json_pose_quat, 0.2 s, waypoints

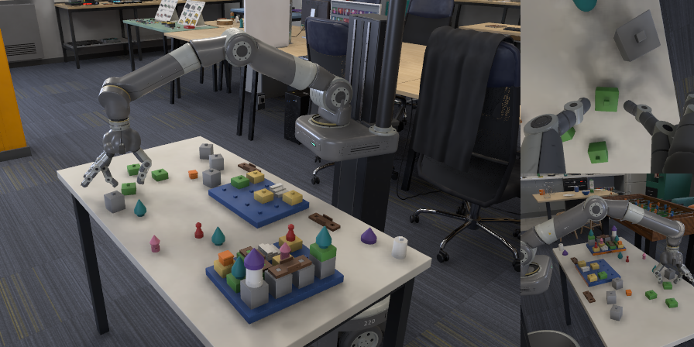R 781 -7 47, 0 0 -100, 99 -14 0, 58, tips 0 -41 176, 30 125 157, 0 39 178, -30 125 157. Base. Camera 854 1399 684, -32 -85 -42, -94 35 0
{"arm": {"position": [0.781, -0.007, 0.047], "rotation": [0.002, -0.757, -0.654, -0.001], "gripper": 0.058, "thumb": [0.000, -0.041, 0.176], "index": [0.030, 0.125, 0.157], "middle": [0.000, 0.039, 0.178], "ring": [-0.030, 0.125, 0.157]}, "base": [0.000, 0.000, 0.000]}

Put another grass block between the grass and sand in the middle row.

{"arm": {"position": [0.781, -0.007, 0.035], "index": [0.030, 0.124, 0.157]}}
